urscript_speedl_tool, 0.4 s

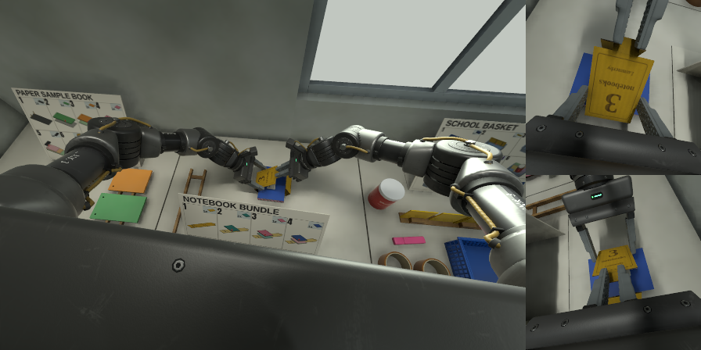R 60 701 386, -64 76 8, 12 1 99, 15. L -3 763 394, 68 73 -9, -13 0 -99, 79. Base. Head 9 62. Camera 823, 0 88 47, 100 0 0

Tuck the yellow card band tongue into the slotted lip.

speedl(in_tool([-0.013, 0.002, 0.012, 0.00, 0.00, 0.00]), a=5) # right
rq_move(219) # right
speedl(in_tool([0.000, 0.000, 0.000, 0.00, 0.00, 0.00]), a=5) # left
rq_move(84) # left
set_base([0.000, 0.000, 0.000])
set_head([0.00, 0.00])
